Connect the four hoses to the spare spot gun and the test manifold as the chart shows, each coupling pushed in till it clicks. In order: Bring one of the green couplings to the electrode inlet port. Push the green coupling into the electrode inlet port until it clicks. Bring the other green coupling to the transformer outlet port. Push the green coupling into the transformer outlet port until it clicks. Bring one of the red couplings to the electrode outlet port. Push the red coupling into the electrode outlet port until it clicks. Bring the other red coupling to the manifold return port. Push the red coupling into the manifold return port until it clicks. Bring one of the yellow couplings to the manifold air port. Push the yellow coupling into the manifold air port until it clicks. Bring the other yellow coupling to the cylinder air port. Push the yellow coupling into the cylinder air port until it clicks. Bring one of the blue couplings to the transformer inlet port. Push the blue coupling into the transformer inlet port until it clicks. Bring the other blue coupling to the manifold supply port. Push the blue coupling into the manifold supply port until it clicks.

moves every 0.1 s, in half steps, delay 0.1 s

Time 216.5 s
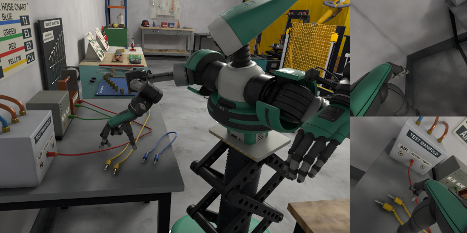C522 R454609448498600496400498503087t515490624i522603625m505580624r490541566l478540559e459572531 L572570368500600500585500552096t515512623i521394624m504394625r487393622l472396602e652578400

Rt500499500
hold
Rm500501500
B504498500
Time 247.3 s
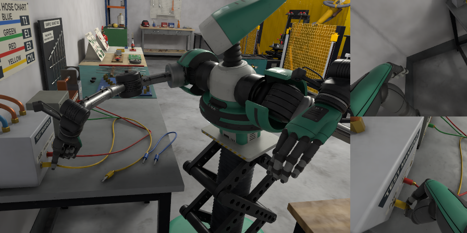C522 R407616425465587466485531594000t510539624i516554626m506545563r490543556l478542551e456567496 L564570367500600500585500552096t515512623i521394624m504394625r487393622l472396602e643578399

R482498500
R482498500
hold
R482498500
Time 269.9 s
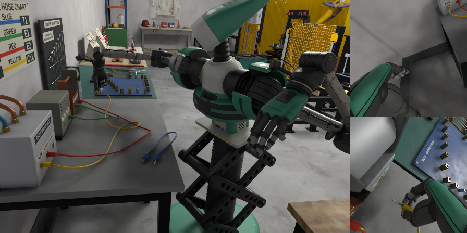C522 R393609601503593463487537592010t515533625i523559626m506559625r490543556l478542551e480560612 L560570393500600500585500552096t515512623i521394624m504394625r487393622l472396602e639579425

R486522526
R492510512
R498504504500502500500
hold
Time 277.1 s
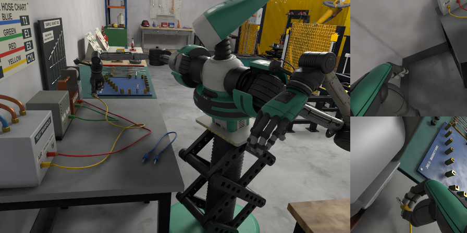C522 R390615606500595468483531593009t515533625i524558625m506556625r490543556l478542551e477557611 L560570393500600500585500552096t515512623i521394624m504394625r487393622l472396602e640578426

R554522503527500503500
R541524501525502502500
R527524500523502501500i497487495m500493496
R516520500517500501500
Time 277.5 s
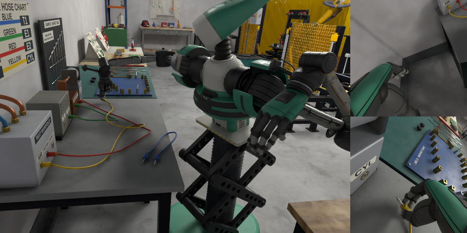C522 R399619607498599485484515598009t515533625i524558625m506556625r490543556l478542551e486559616 L560570393500600500585500552096t515512623i521394624m504394625r487393622l472396602e640578426

R510516499514500501500
R504508499
hold
hold
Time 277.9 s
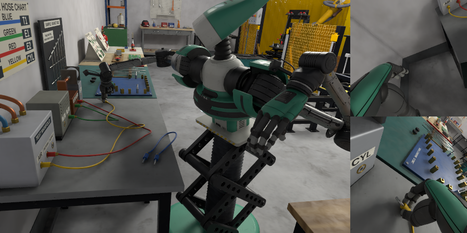C522 R401623608497600495484504599009t516533625i524559626m506556624r490543556l478542551e486559616 L560570393500600500585500552096t515512623i521394624m504394625r487393622l472396602e640578426

hold
Rm499494497
R500502500
hold
hold
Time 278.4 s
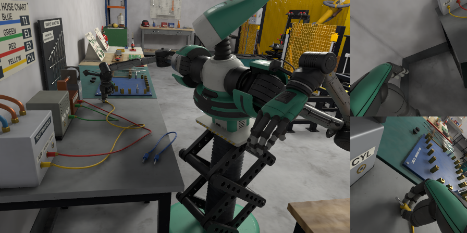C522 R401623608497600495484504599009t516533625i524559626m506556624r490543556l478542551e486559616 L560570393500600500585500552096t515512623i521394624m504394625r487393622l472396602e640578426

hold
R500502500
R501506501
R501508501
R501506501t500522492i498485494m500495498
R500506500
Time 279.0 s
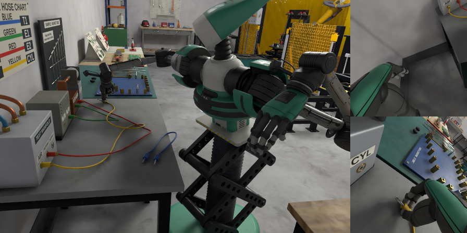C522 R401624608497600495484504599009t516533625i524559626m505556624r490543556l478542551e486559616 L560570393500600500585500552096t515512623i521394624m504394625r487393622l472396602e640578426

hold
hold
R500500500
hold
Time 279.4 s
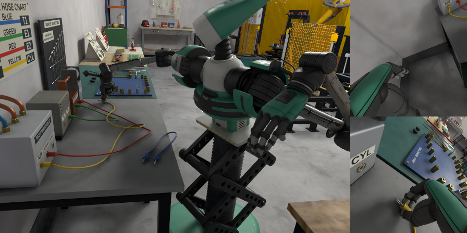C522 R401624608497600495484504599009t516533625i525559626m506557624r490543556l478542551e486559616 L560571393500600500585500552096t515512623i521394624m504394625r487393622l472396602e640578426

hold
hold
hold
hold
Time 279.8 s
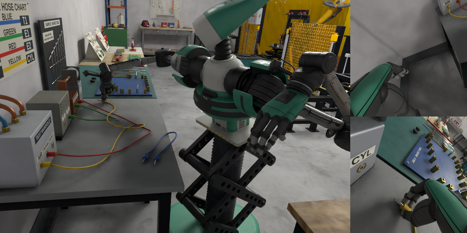C522 R401624608497600495484504599009t515534624i525558626m506557624r490543556l478542551e486559616 L560570393500600500585500552096t515512623i521394624m504394625r487393622l472396602e640578426

Rt502520493i496487495m500494498
Rt501510497i498494498m500497499
Rt500499500i501500500m500500499
Ri501501500m500501500
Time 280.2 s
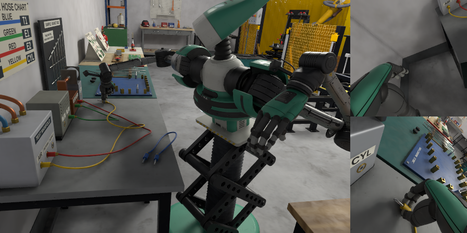C522 R401624608497600495484504599010t515533625i524559626m506557625r490543556l478542551e486559616 L560570393500600500585500552096t515512623i521394624m504394625r487393622l472396602e640578426

Rt499499500i500501500m500502500
Rt499499500i500501500m500503501
Rt500497499i500503499m500504500
Rt500496499i499505499m500504500r500499502l500499501
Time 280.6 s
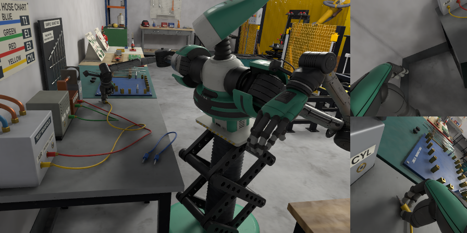C522 R401624608497600495484504599014t515531625i525561626m506559624r490543556l478542551e486559616 L560570393500600500585500552096t515512623i521394624m504394625r487393622l472396602e640578426

Rm500504500r500498506l501498505
Ri498503500r500499504l500499504
Rm500501501r500499507l500499503
Rt500504500i499498500m500499500l500499505
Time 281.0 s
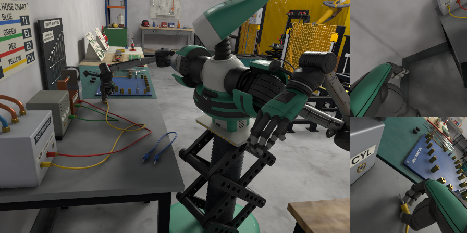C522 R401624608497600495484504599023t515527624i524566625m506564625r490541560l478540555e486559616 L560570393500600500585500552096t515512623i521394624m504394625r487393622l472396602e640578426

Rt500508499i500496499m500497499r500500502l501499503
Rt500507499l501500500
Rr500500497
Ri500498500m500499500r500500497l500501498
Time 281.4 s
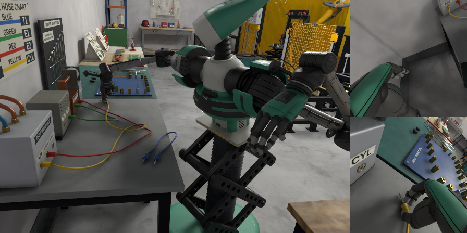C522 R401624608497600495484504599016t516532624i523564625m506562624r490541564l479539558e486559616 L560570393500600500585500552096t515512623i521394624m504394625r487393622l472396602e640578426

R503500503r500500497l500501498
R508500503t500503499i500497500m500499500r500501497l500501498
R511500504t499502500i500498500l500501498
R513500502t499500500i500499500
